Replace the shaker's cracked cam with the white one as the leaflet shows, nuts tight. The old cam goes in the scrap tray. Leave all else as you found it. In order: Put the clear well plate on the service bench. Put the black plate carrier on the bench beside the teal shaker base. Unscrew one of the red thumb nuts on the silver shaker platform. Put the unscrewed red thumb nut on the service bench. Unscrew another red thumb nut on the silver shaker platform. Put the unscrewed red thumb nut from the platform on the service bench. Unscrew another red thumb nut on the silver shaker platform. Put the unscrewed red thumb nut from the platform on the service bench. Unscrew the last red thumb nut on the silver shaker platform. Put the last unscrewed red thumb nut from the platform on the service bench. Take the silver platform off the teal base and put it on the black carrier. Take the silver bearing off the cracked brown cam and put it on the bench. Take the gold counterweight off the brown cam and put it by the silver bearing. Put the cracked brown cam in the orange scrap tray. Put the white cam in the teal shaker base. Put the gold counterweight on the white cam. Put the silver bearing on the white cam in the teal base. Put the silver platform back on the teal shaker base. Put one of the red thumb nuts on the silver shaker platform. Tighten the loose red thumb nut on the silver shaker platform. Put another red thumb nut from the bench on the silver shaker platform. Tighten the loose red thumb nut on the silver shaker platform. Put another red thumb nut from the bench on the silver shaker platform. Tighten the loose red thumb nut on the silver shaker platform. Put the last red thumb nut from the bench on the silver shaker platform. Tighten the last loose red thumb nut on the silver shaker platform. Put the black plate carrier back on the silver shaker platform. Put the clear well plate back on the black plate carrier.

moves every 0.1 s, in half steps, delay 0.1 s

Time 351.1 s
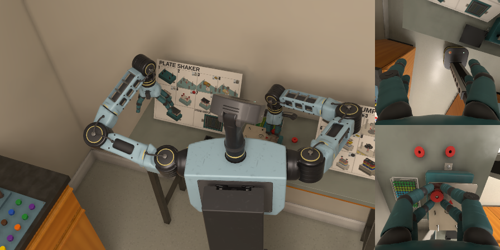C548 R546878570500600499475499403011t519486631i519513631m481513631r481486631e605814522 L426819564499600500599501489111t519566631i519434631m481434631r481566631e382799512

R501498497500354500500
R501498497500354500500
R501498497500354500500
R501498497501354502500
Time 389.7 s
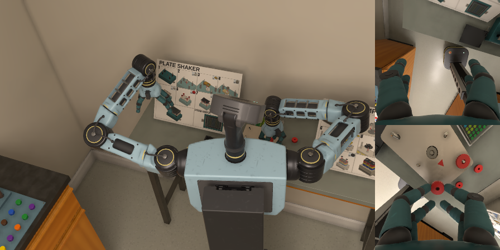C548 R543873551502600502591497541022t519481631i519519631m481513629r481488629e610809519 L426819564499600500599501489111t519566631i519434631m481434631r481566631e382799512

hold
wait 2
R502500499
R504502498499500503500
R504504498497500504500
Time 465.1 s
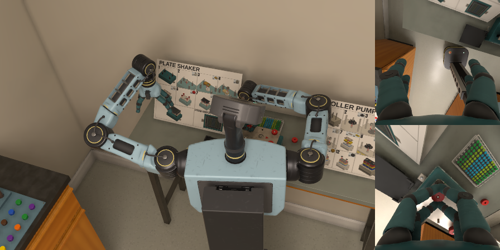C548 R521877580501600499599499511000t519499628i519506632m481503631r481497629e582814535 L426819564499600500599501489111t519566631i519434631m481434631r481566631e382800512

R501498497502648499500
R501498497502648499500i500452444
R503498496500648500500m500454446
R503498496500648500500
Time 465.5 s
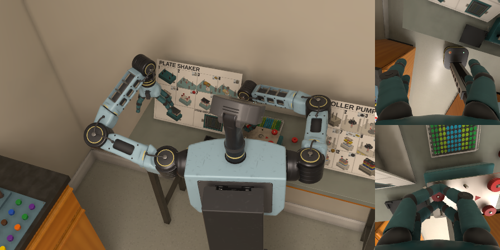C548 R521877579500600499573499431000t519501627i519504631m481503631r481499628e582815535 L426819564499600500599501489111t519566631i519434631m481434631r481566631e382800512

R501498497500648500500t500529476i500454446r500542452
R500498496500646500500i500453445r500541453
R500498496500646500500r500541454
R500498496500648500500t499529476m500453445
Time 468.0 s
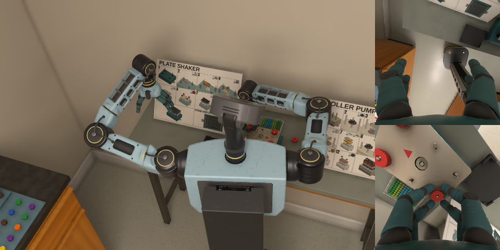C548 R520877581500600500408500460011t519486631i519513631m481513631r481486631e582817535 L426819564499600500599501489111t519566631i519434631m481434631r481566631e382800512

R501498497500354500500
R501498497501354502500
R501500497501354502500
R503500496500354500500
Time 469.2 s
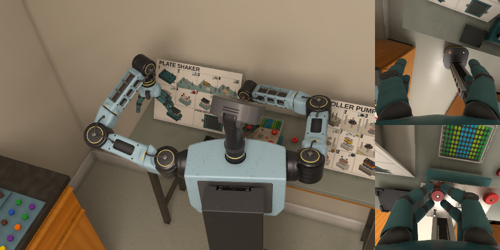C548 R521877579501600499599499485012t519486631i519513631m481513631r481486631e582815535 L426819564499600500599501489111t519566631i519434631m481434631r481566631e382800512

R501500497501354502500
R501500497501354502500
R501500497501354502500
R503498496500354500500
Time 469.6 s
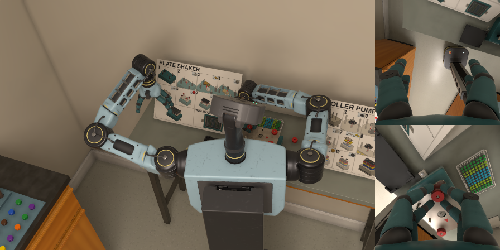C548 R521877580501600500576500565012t519486631i519513631m481513631r481486631e582815535 L426819564499600500599501489111t519566631i519434631m481434631r481566631e382800512

R501498497500354500500
R501498497500354500500
R502500499500354500500
R504500498500354500500
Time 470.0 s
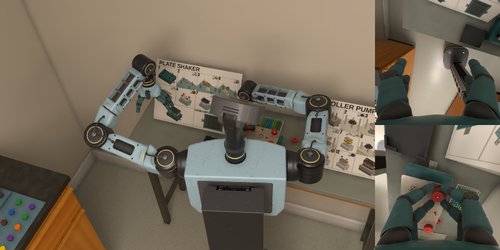C548 R521877581500600500490500600012t519486631i519513631m481513631r481486631e582814535 L426819564499600500599501489111t519566631i519434631m481434631r481566631e382800512

R504498498500362500500
R503498496500402500500
R501498497500448500500
R501498497500482500500
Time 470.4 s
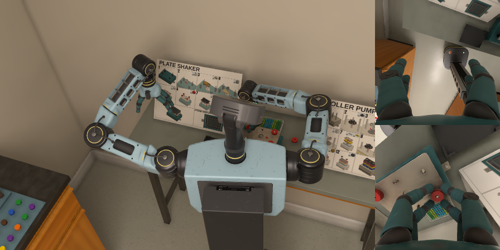C548 R521877581500600501435500576012t519486631i519513631m481513631r481486631e582814535 L426819564499600500599501489111t519566631i519434631m481434631r481566631e382800512

hold
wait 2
Rt500505500i500494500m500495500r500505500
hold
R501500497500502500500t500505500i500494500m500494500r500505500
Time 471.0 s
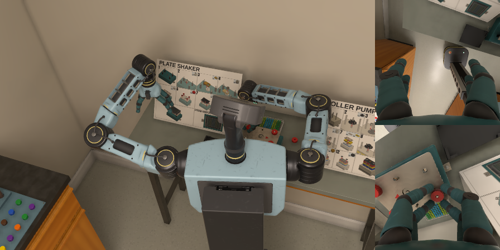C548 R521877581500600500432500573007t519488631i519511631m481511631r481488631e582814535 L426819564499600500599501489111t519566631i519434631m481434631r481566631e382800512

Rt500505500i500494500m500494500r500505500
R503500496500504500500t500505500r500505500
R503500496500508500500t500503498i500494497m500494497r500506497
R503500496501520502500t500514491i500476485m500477485r500523486
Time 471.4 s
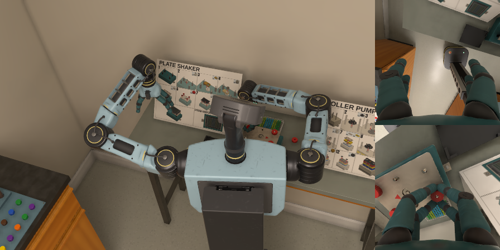C548 R521877581500600500432500574000t519493631i519507632m481507632r481492632e582814535 L426819564499600500599501489111t519566631i519434631m481434631r481566631e382800512

R501500497501538502500t500522485i500466473m500466474r500533475
R501498497500574500500t500527482i500460466m500461467r500538468e496492502
R501498497500610500500t499527481i500459464m500460465r500539466 Le499496498
R501498497500634500500t499530478i500457457m500458458r500542460
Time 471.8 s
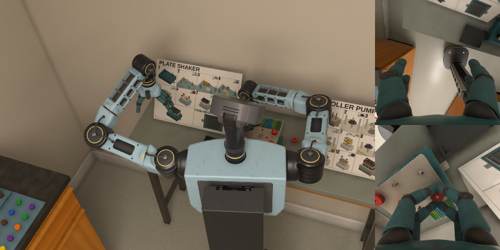C548 R521878581500600500449500586000t519495629i519504630m481504630r481495630e582814535 L426819564499600500599501489111t519566631i519434631m481434631r481566631e382800512

R501498497500644500500t499530476i500456451m500457453r500542455
R501498497500646500500t500531474i500455447m500456449r500543451
R501498497500648500500
R501498497502648499500r500543452
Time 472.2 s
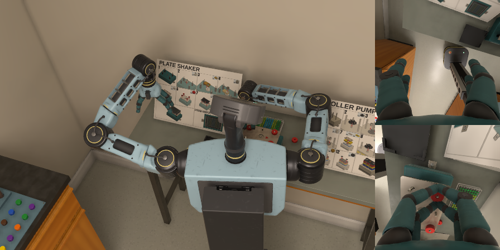C548 R521878580501600500537500593000t519498627i519504631m481503630r481496629e582813535 L426819564499600500599501489111t519566631i519434631m481434631r481566631e382799512

R501498497502648499500t499530476
R501498497502648499500r500542453
R502498499500648500500
R502498499500648500500
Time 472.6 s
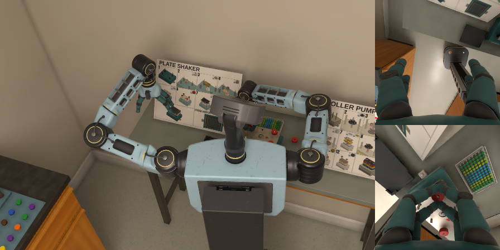C548 R521878580501600500591499542000t519498627i519505631m481504630r481498628e582814535 L426819564499600500599501489111t519566631i519434631m481434631r481566631e382799512

R502500499500648500500i500453445m500455447r500541454
R501500497500648500500
R503500496502646499500
R503498496500646500500
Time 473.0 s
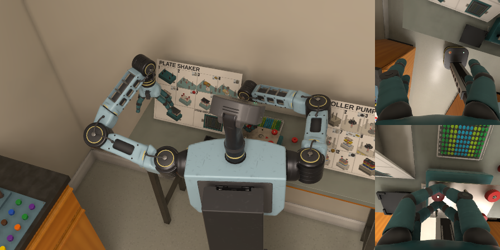C548 R521878579500600499585499448000t519498627i519505632m481505631r481498628e582815535 L426819564499600500599501489111t519566631i519434631m481434631r481566631e382799512

R503498496500648500500
R503500496500648500500
R502500495500648500500
R500500496500648500500m500453446
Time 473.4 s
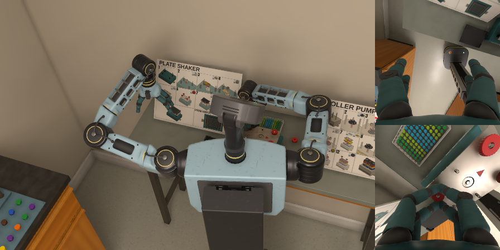C548 R520878580500600499527499404000t519498627i519505632m481505631r481498628e582815535 L426819564499600500599501489111t519566631i519434631m481434631r481566631e382799512

R500498496500648500500i500455446m500453445
R501500497500648500500
R501500497500646500500
R501500497500646500500
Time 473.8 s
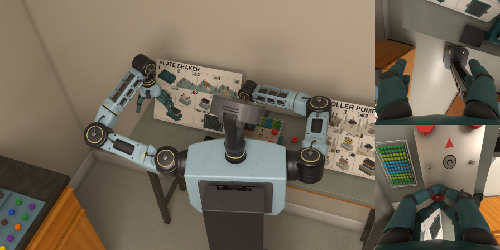C548 R520878580500600500444500417000t519500626i519504631m481506632r481498628e582816535 L426819564499600500599501489111t519566631i519434631m481434631r481566631e382799512

R501500497500648500500
R501500497500648500500
R501500497500640500500
R501500497500600500500
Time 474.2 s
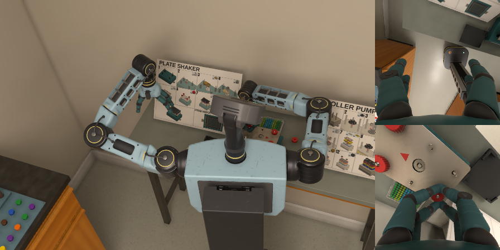C548 R520878581500600500400500500000t519500626i519505632m481506632r481499628e582818535 L426819564499600500599501489111t519566631i519434631m481434631r481566631e382799512

hold
hold
Ri500453444r500541455
hold
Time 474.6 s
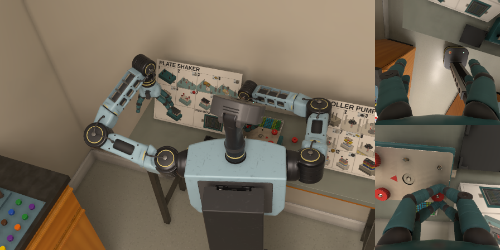C548 R520878581500600500405500532000t519500626i519506632m481506632r481499627e582818535 L426819564499600500599501489111t519566631i519434631m481434631r481566631e382799512

hold
R501500497501496502500t499525482i500454451m500455452r500539461
R501500497501490502500t499511493i500469475m500469476r500524482
R501500497500474500500t499493503i500496495m500496495r500499500
R501500497500454500500t500486505i500507499m500507499r500488503
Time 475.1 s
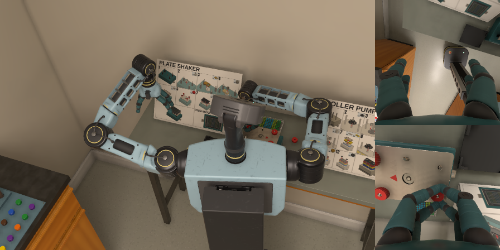C548 R520878581499600500404499529000t519500626i519507632m481507632r481498628e582818535 L426819564499600500599501489111t519566631i519434631m481434631r481566631e382799512

R501498497500418500500r500489503
R503500496500386500500r500490503
R503498496500364500500r500493502
R504498498500356500500r500498501
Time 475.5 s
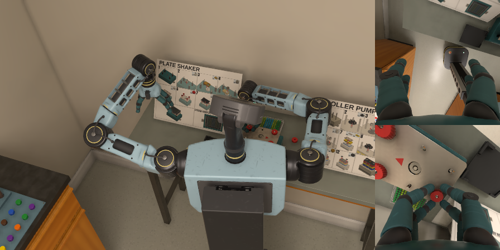C548 R520878580499600500405499470011t519486631i519513631m481513631r481487631e582817535 L426819564499600500599501489111t519566631i519434631m481434631r481566631e382799512

R502498499500354500500
R501500497500354500500
R501500497500354500500
R501498497501354502500
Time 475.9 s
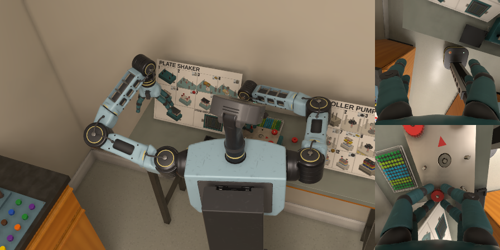C548 R520878580500600499460499408011t519486631i519513631m481513631r481486631e582817535 L426819564499600500599501489111t519566631i519434631m481434631r481566631e382799512

R501498497501354502500
R501498497501354502500
R503500496502354499500
R501500497502354499500
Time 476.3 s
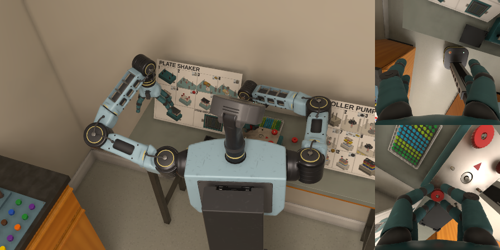C548 R520878579500600499534499406011t519486631i519513631m481513631r481486631e582816535 L426819564499600500599501489111t519566631i519434631m481434631r481566631e382799512

R502498499502354499500
R502498499500354500500
R504498498500354500500
R503500496500354500500
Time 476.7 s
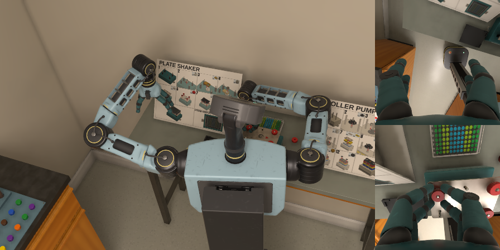C548 R521878579501600500593499464011t519486631i519513631m481513631r481486631e582815535 L426819564499600500599501489111t519566631i519434631m481434631r481566631e382799512

R503500496500354500500
R501500497500354500500
R501498497498354501500
R501498497498354501500
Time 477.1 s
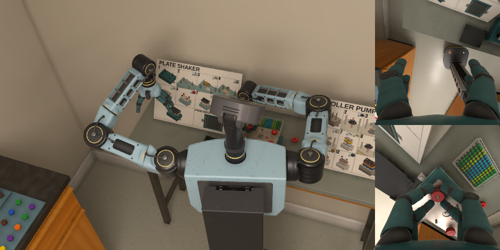C548 R521878580501600500583499556011t519486631i519513631m481513631r481486631e582815535 L426819564499600500599501489111t519566631i519434631m481434631r481566631e382799512

R503498496500354500500
R503498496501354502500
R504498498501354502500
R502498499500354500500
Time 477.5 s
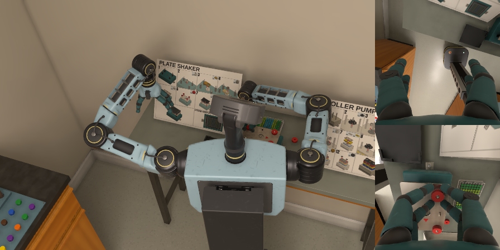C548 R521878581500600501512499599011t519486631i519513631m481513631r481486631e582814535 L426819564499600500599501489111t519566631i519434631m481434631r481566631e382799512

R501500497500354500500
R501500497500362500500
R501500497500402500500
R501498497500448500500
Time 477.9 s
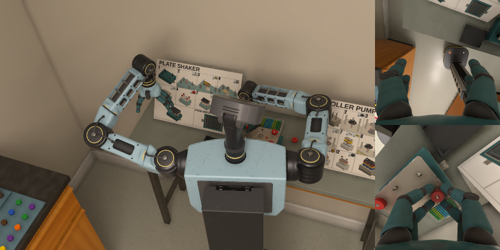C548 R521878581500600501443499582011t519486631i519513631m481513631r481486631e582814535 L426819564499600500599501489111t519566631i519434631m481434631r481566631e382799512

R501498497500482500500
hold
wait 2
Rt500504500i500495500m500496500r500506500
R504498498500502500500
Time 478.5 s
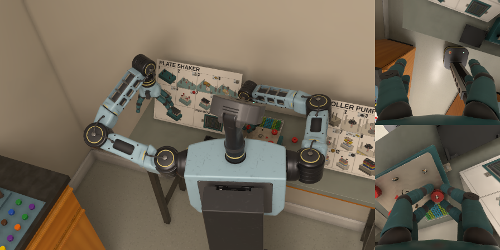C548 R520878581500600501432499573011t519486631i519513631m481513631r481486631e582814535 L426819564499600500599501489111t519566631i519434631m481434631r481566631e382799512

Rt500504500i500495500m500496500r500506500
R504498498500502500500t500504500i500495500m500496500
R502500499500504500500t500504500i500495500m500496500r500500499
R502500499500506500500t500504500m500496500
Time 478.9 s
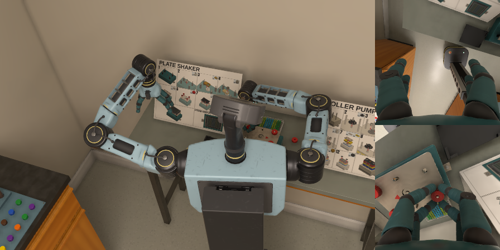C548 R521878581500600500432500574000t519492631i519508631m481508631r481492632e582814535 L426819564499600500599501489111t519566631i519434631m481434631r481566631e382799512

R501500497500520500500t500505497i500490495m500491496r500511495
R503500496500538500500t500516491i500475484m500477486r500527485
R503498496500576500500t500524485i500464473m500467475r500538474
R503498496500610500500t499528480i500459463m500461465r500542464
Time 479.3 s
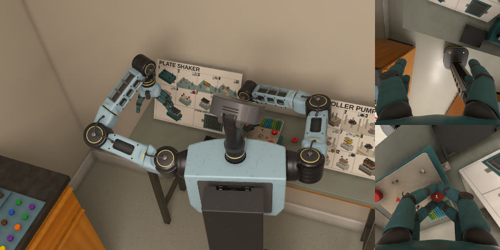C548 R521878581500600500440500580000t519494630i519505631m481505630r481494630e582814535 L426819564499600500599501489111t519566631i519434631m481434631r481566631e382799512

R501498497500634500500t499530477i500457457m500458459r500543458e496494502
R501498497502644499500t499532474i500455451m500456453r500545452
R501498497502646499500t500533473i500454448m500455450r500545449
R501498497502648499500
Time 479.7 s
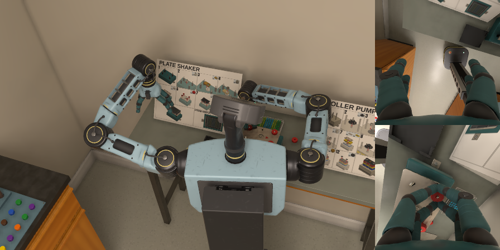C548 R521878581501600500517500599000t519496629i519504630m481505630r481496630e582814535 L426819564499600500599501489111t519566631i519434631m481434631r481566631e382799512

R501498497500648500500t500533473r500545449
R501498497501648502500
R501498497501648502500
R501498497500648500500
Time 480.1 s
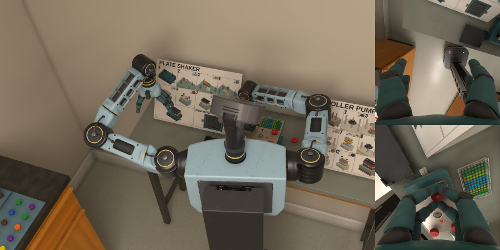C548 R522878580501600500580500560000t519496629i519504630m481505630r481496630e582814535 L426819564499600500599501489111t519566631i519434631m481434631r481566631e382799512

R501498497500648500500
R501498497500646500500
R501498497502646499500
R504498498500648500500
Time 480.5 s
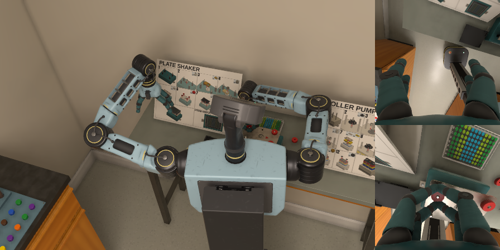C548 R521878579500600499595500468000t519496629i519504630m481503629r481498629e582815535 L426819564499600500599501489111t519566631i519434631m481434631r481566631e382799512

R504498498500648500500
R503498496500648500500
R501496497500648500500r500544450
R501498497500648500500
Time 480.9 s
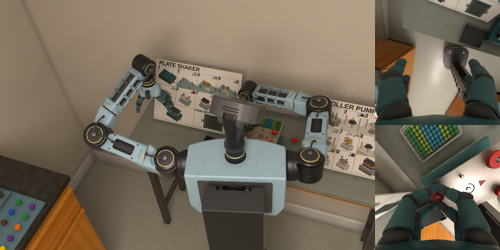C548 R520878579500600500547500412000t519496629i519504630m481504630r481497629e582816535 L426819564499600500599501489111t519566631i519434631m481434631r481566631e382799512

R501498497500648500500
R503498496500646500500r500544449
R501496497500646500500
R501496497500648500500t499529476
